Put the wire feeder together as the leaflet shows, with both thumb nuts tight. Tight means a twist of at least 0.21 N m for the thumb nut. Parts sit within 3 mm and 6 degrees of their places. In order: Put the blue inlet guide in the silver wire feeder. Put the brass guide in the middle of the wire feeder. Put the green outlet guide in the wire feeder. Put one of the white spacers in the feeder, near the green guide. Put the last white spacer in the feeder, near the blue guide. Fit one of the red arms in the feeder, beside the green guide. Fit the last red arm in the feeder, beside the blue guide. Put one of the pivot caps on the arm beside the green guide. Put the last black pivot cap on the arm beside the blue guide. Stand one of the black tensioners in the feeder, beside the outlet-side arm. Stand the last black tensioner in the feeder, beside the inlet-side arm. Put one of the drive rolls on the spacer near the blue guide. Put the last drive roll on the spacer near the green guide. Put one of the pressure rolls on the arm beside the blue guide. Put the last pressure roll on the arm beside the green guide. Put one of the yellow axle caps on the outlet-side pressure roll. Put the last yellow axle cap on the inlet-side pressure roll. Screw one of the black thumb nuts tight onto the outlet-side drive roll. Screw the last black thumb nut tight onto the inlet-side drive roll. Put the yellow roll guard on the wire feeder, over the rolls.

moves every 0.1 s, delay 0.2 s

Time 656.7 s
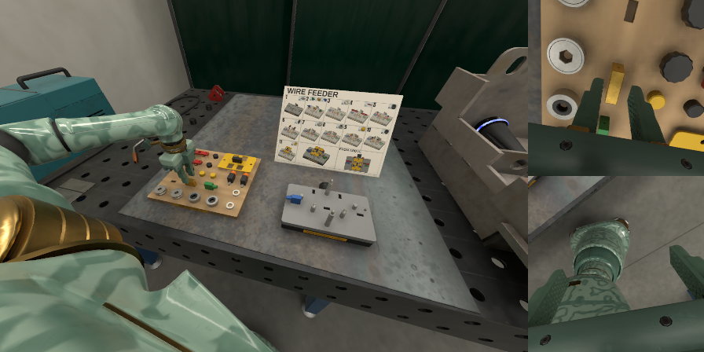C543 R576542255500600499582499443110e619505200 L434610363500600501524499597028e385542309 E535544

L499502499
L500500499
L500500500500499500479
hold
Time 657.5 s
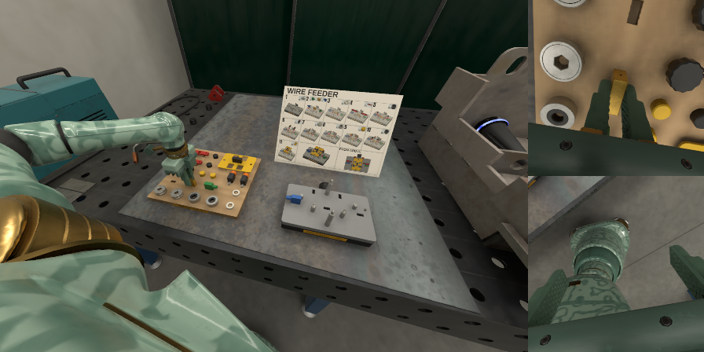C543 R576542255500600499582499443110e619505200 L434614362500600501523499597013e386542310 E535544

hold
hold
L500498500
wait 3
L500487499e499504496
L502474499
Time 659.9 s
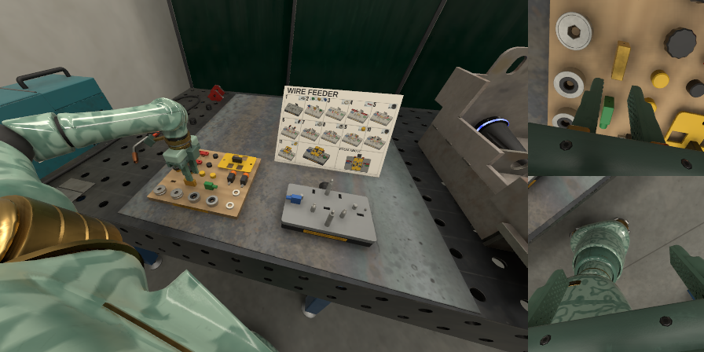C543 R576542255500600499582499443110e619504200 L438605361500600501523499597028e386541311 E535544

hold
hold
L500499500
L500500500
L500505499500499500500
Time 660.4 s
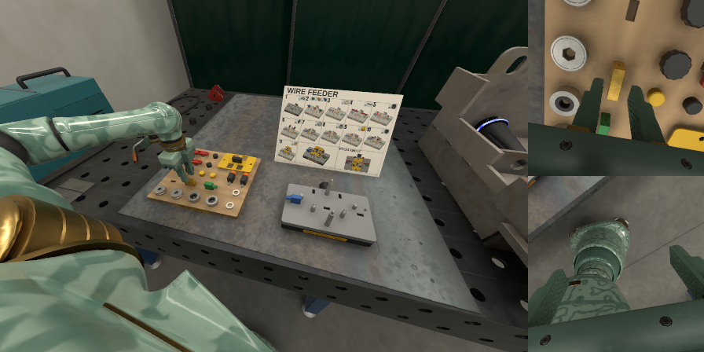C543 R576542255500600499582499443110e619504200 L434607362500600501523499597028e385542309 E535544

L500511499
L500513500500499500500
L500513500
L499508499
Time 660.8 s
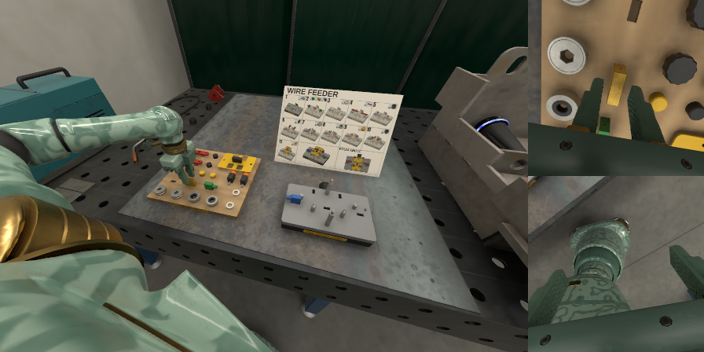C543 R576542255500600499582499443110e619504200 L434610362500600501522499597028e385542309 E535544

hold
hold
L500499500500500500479
hold
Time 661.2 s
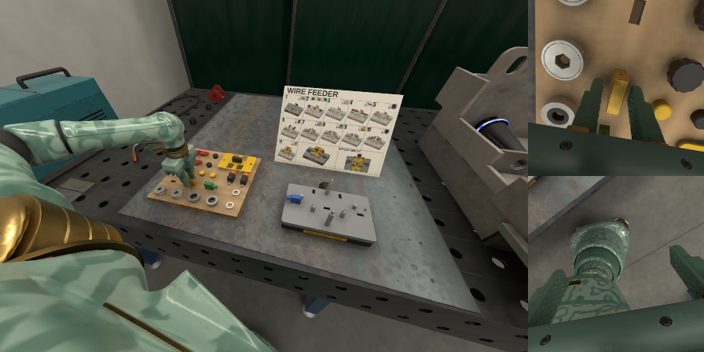C543 R576542255500600499582499443110e619504200 L434613362500600501522499598028e386541310 E535544

hold
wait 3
L500487500
L502475499
L512471496
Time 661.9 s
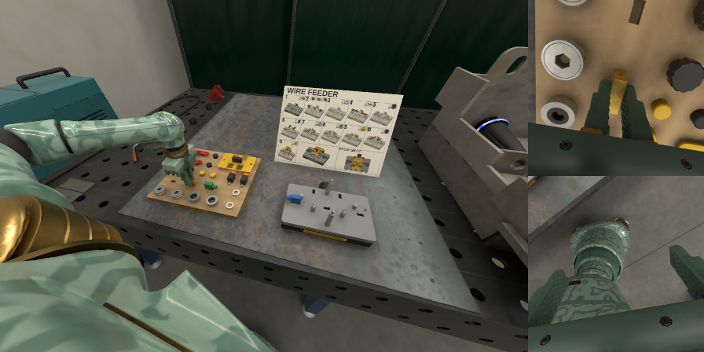C543 R576542255500600499582499443110e619504200 L434613362500600500522500598013e386541310 E535544

L525473493
L539481490
L549488487
L553492485
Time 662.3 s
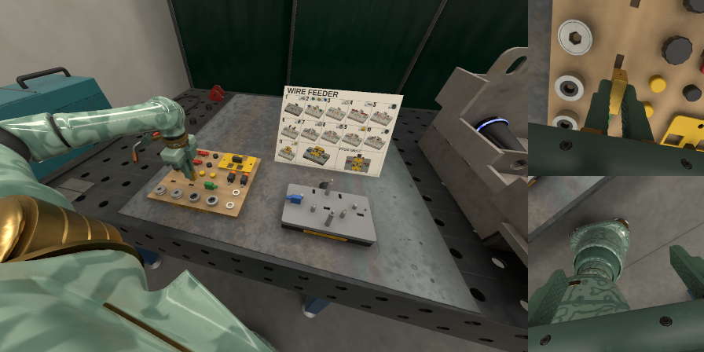C543 R576542255501600499582499443110e619504200 L439602361500600501522499598013e386540311 E535544

L554494485e528486529
L554494485500501499500e532482529
L554494485e538483528
L554494485
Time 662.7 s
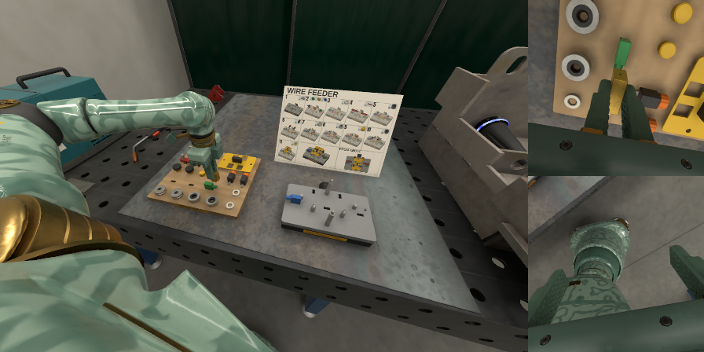C543 R576542255501600499582499443110e619504200 L462599354499600500522500598013e397536323 E535544

L554494486
L554494485
L554494485
L554494485
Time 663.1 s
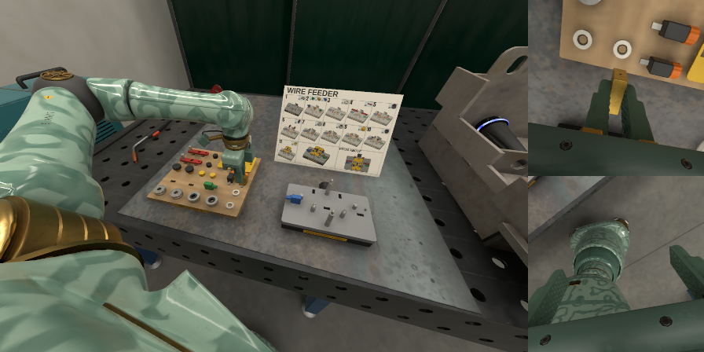C543 R576542255501600499582499443110e619504200 L485596348499600500523500597013e415529334 E535544

L554494485
L555495485
L555496486500501499500
L554499486
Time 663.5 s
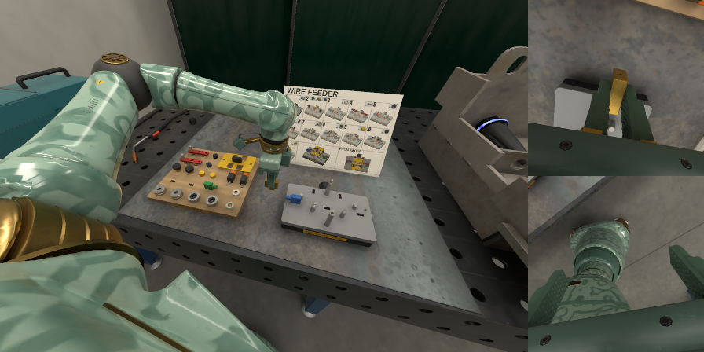C543 R576542255501600499582499443110e619504200 L509594341499600500523500597013e438524341 E535544

L553502486
L550509486
L546515488e546508490
L533517491
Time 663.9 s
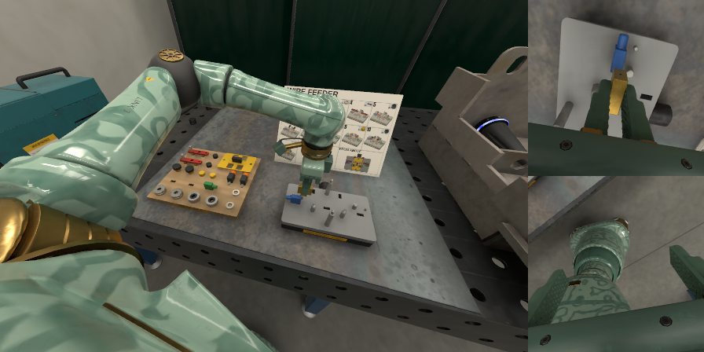C543 R576542255501600499582499443110e619504200 L533594335499600500524500597013e462523340 E535544

L520514495
L509507499
hold
L500499500
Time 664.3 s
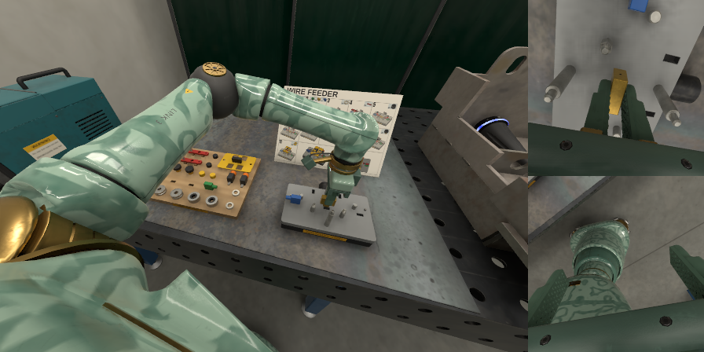C543 R576542255500600499582499443110e619504200 L548601330500600500524500597013e478528337 E535544

hold
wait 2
L499500500
hold
hold
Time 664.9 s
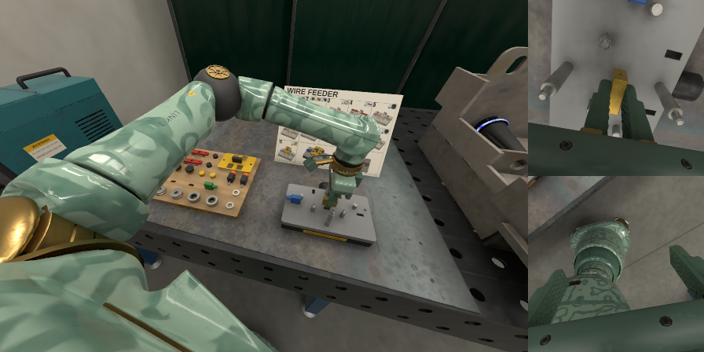C543 R576542255500600499582499443110e619504200 L548602330500600500524500597013e478528337 E535544

hold
L499502499
L498505498
L499507499
L499507500
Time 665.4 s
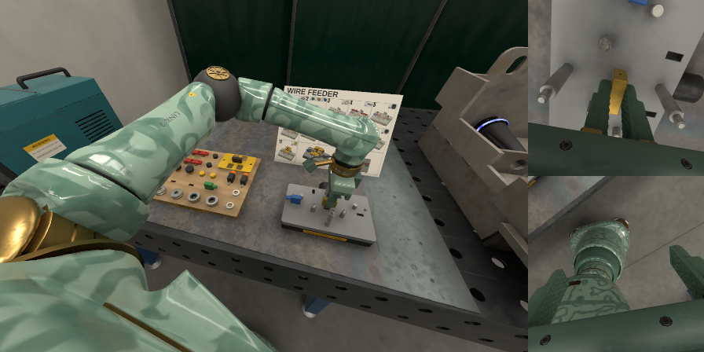C543 R576542255500600499582499443110e619504200 L548603330500600500524500597013e478528337 E535544

L499508499
L499507499
hold
hold
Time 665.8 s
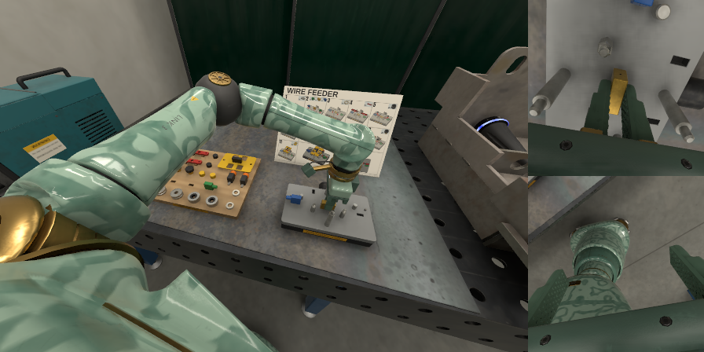C543 R576542255500600499582499443110e619504200 L548607330501600500524500597013e478531337 E535544

L500501500500500500510
L500499500500500500507
hold
L499497499
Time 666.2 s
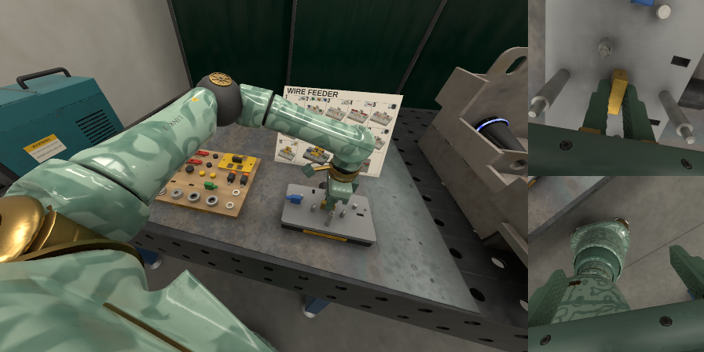C543 R576542255500600499582499443110e619504200 L548607330500600500524500597015e478531337 E535544

L499490499
L498481500
L490479503
L479482506500500500508
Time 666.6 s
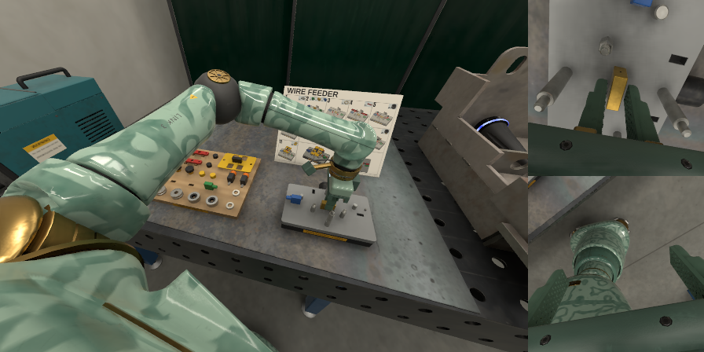C543 R576542255500600499582499443110e619504200 L548604330501600500524500597020e478530337 E535544

L465490509
L455498512
L450503514
L449504514
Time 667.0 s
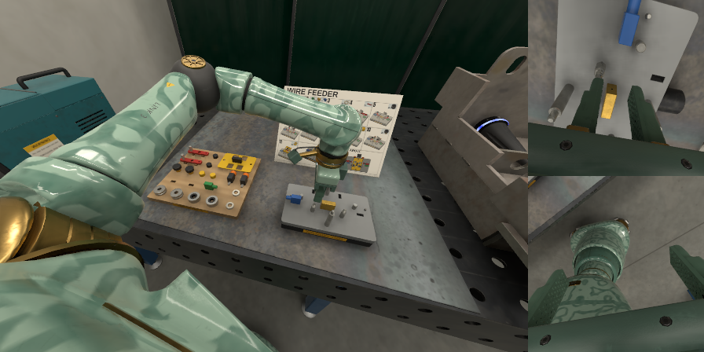C543 R576542255500600499582499443110e619505200 L536598333501600501524499597028e468525340 E535544

L449505514
L450506513
L450506514
L449505514
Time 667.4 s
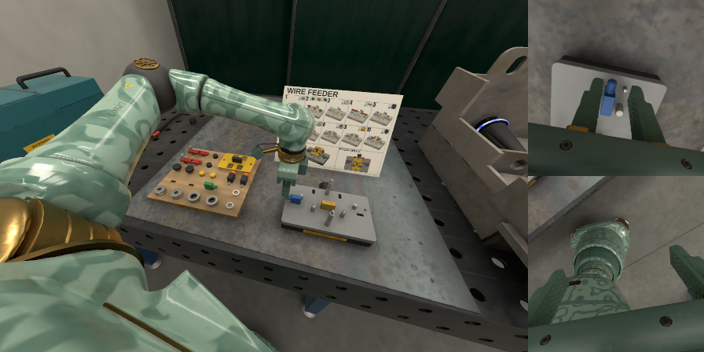C543 R576542255500600499582499443110e619505200 L517599339501600500524499597028e446527342 E535544

L449505514
L449506513
L450506513
L450505514
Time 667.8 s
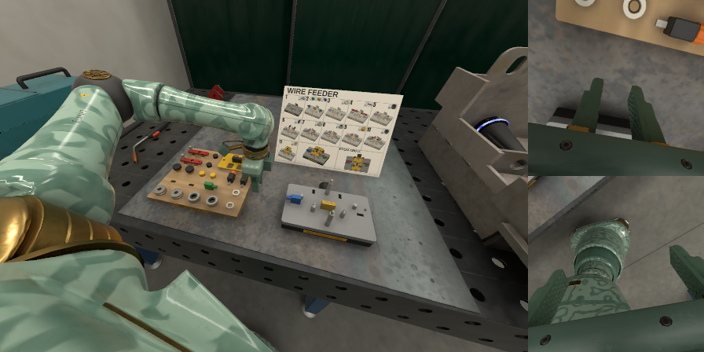C543 R576542255500600499582499443110e619505200 L493602346501600500524499597028e424530338 E535544

L450505514
L450505513
L453505513
L457505512
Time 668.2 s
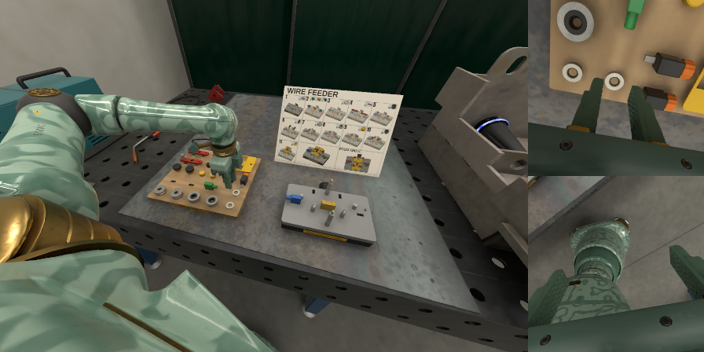C543 R576542255500600499582499443110e619505200 L473604352501600500524499597028e405535329 E535544

L467505509
L479505505
L490503503
hold
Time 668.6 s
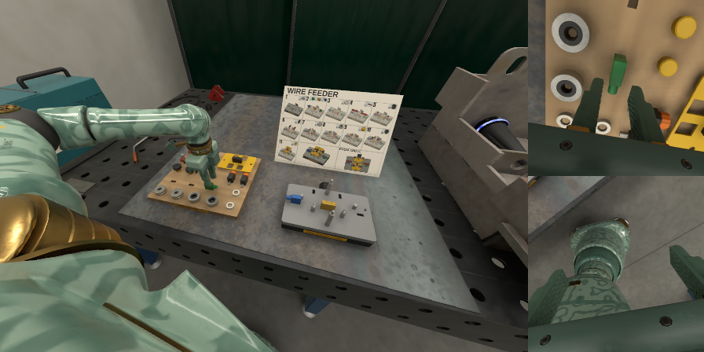C543 R576542255500600499582499443110e619505200 L454607357501600500524499597028e394538319 E535544

hold
hold
hold
L500506499
L500512498
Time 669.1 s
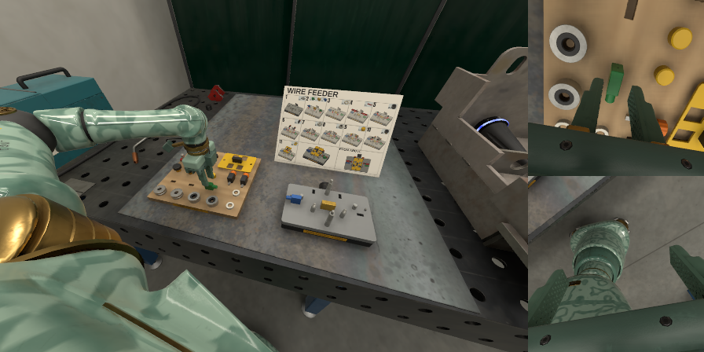C543 R576542255500600499582499443110e619504200 L453607358500600501524499597028e392539318 E535544

L500514498
L500512499
L500507500
L499502500
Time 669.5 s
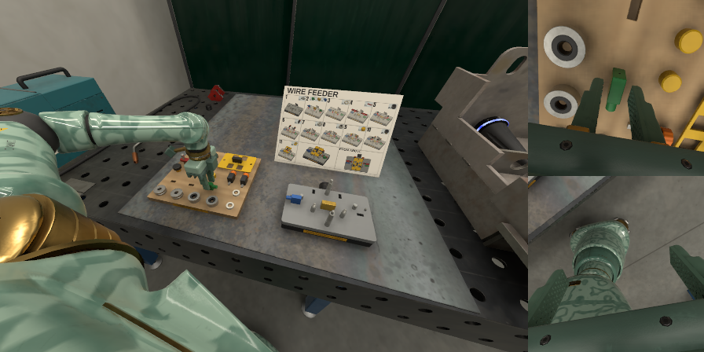C543 R576542255500600499582499443110e619504200 L453612357500600500524499597028e393539319 E535544

hold
L500499499500500500479
hold
hold
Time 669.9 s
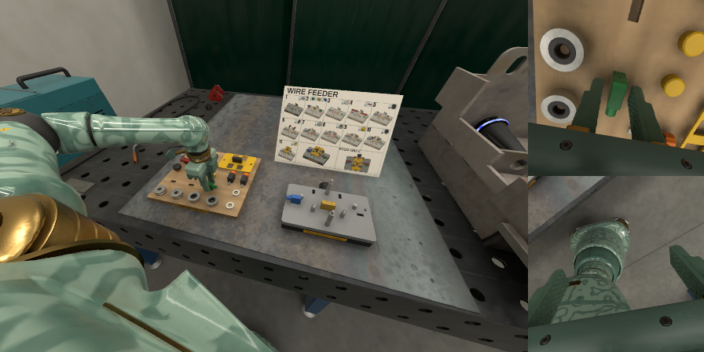C543 R576542255500600499582499443110e619504200 L452614357500600501524499597028e393539319 E535544

L500500500
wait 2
L500487500
L502475499
L511473496
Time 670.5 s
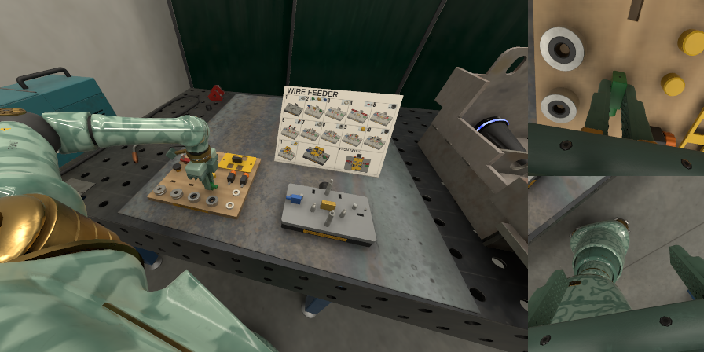C543 R576542255500600499582499443110e619504200 L453613357500600501524499597013e393539319 E535544

L523477493
Re500500500 L537484491e521488520
L546490488
L550492487
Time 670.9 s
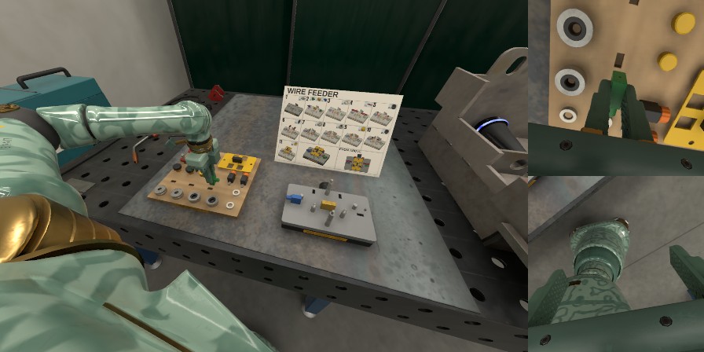C543 R576542255501600499582499443110e619504200 L458603356501600501524499597013e395538321 E535544

L551493485
L551492485
L551492486
L551492486e546486517
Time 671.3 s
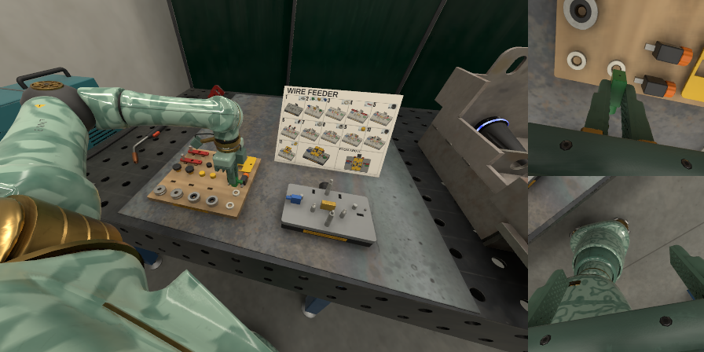C543 R576542255501600499582499443110e619504200 L479599350500600501524500597013e410532332 E535544

L551492486e549487514
L551492486e549488510
L551492486
L551493486
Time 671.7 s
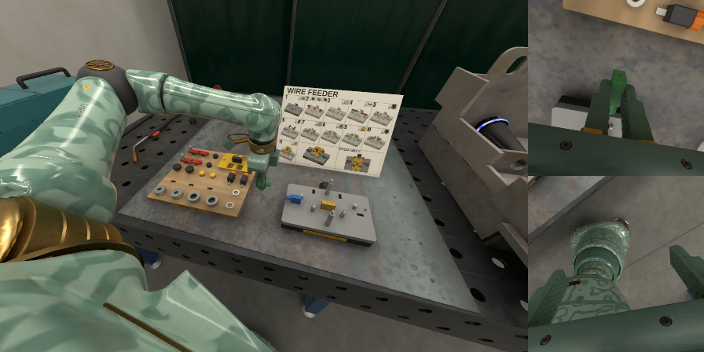C543 R576542255501600499582499443110e619504200 L502595344500600500524500597013e431526340 E535544

L551497486
L552498486
L551499486
L551499486
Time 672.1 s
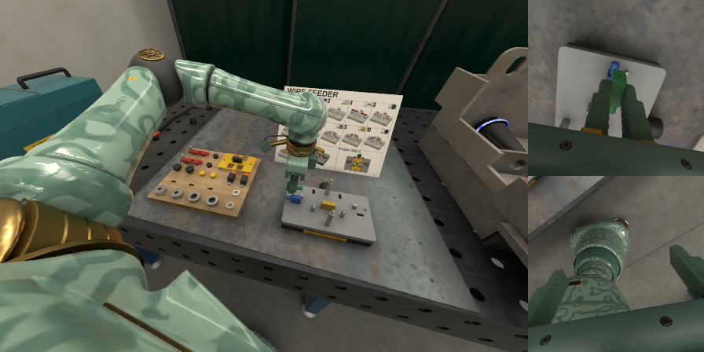C543 R576542255501600499582499443110e619505200 L524594337499600500524500597013e454523341 E535544

L551499487
L551501487
L550504487
L547510488
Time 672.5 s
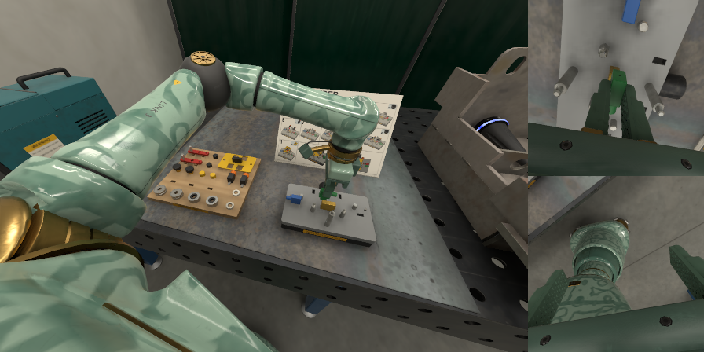C543 R576542255501600499582499443110e619504200 L547594331499600500524500597013e476524337 E535544

L542515489
L529517493
L515515497
L505509500
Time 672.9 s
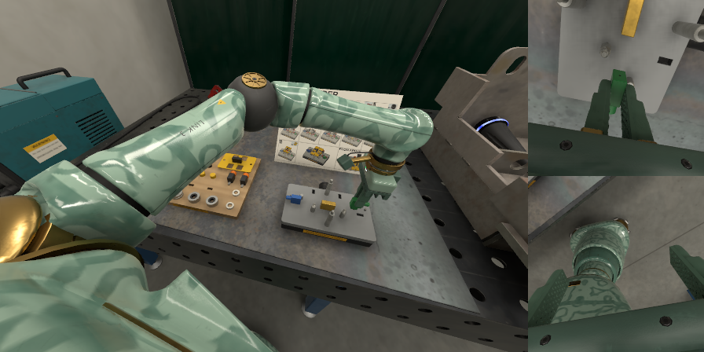C543 R576542255501600499582499443110e619504200 L568598325499600500524501597013e496530327 E535544

hold
hold
hold
L500502500500500499500
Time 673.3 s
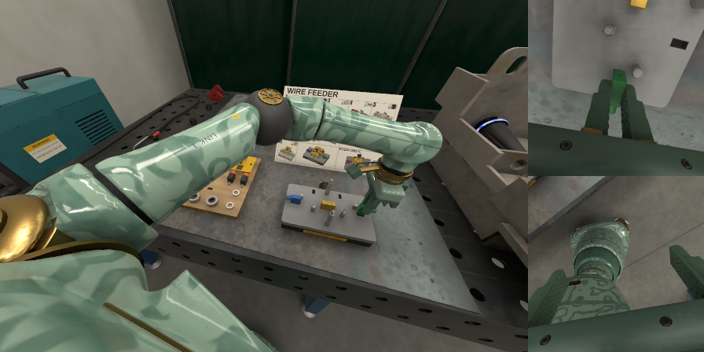C543 R576542255501600499582499443110e619505200 L572602324500600500524500597013e500533324 E535544

L500504500
L500505500
L500504500
L500502500
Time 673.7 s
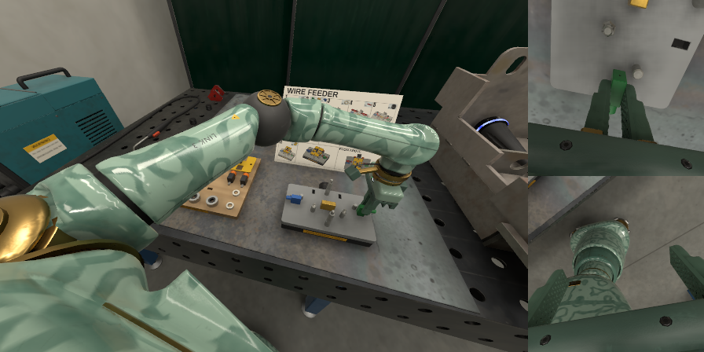C543 R576542255500600499582499443110e619505200 L572603324501600500524500597013e500534324 E535544

hold
hold
L499502500
L500504500
L500504500
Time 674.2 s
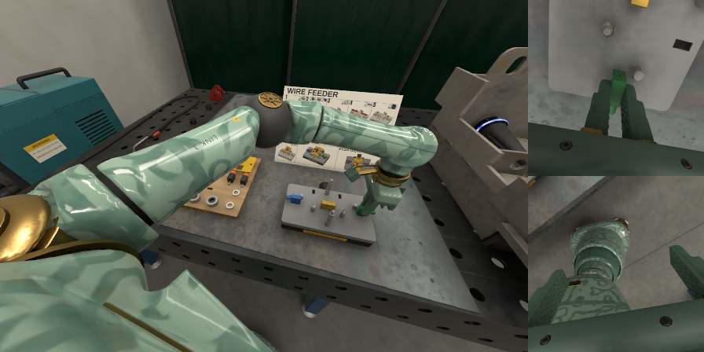C543 R576542255500600499582499443110e619505200 L572604324501600500524500597013e500535324 E535544

L500503500
hold
hold
L499501500500500500510
L499500500500500499507
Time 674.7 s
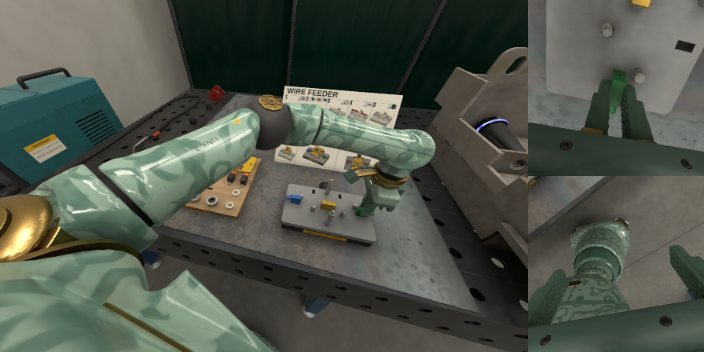C543 R576542255500600499582499443110e619505200 L572606324501600500524500597013e500536324 E535544

L500499500
L500497500500500500500
L500491499e500492499
L498484499e498487501
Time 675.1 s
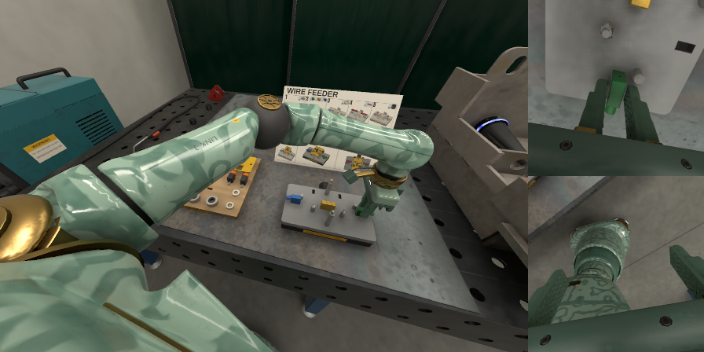C543 R576542255500600499582499443110e619505200 L572606324502600500524500597020e500536324 E535544

L490481501e490484507
L480482502500500500520
L465490505
L453497506
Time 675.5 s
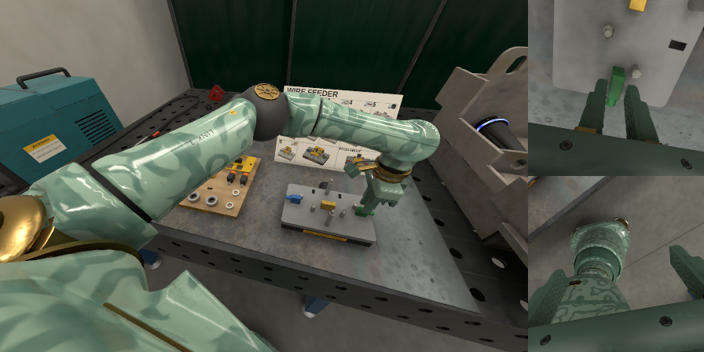C543 R576542255500600499582499443110e619504200 L570600324502600500524499597020e498531326 E535544

L447500507
L446500507
L446500507
L446501507
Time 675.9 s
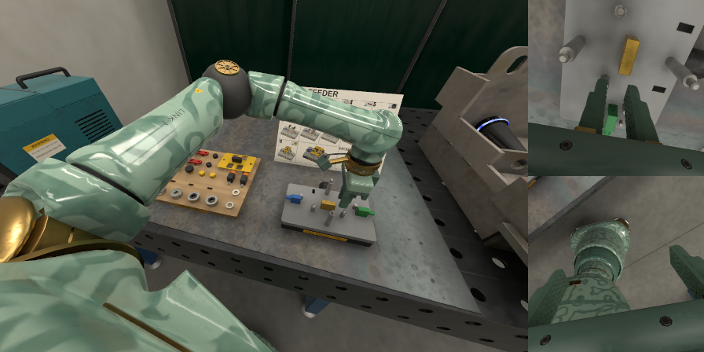C543 R576542255500600499582499443110e619504200 L552597327502600501524499597022e480525335 E535544

L446503507
L446505507
L447508506500500502500
L447510506
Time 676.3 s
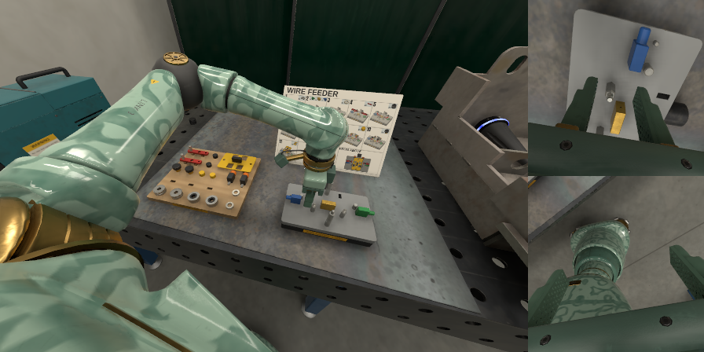C543 R576542255500600499582499443110e619504200 L529598330502600501524499597040e458524341 E535544

L447512507
L448514507
L448515506e451511488
L448515506e450510483
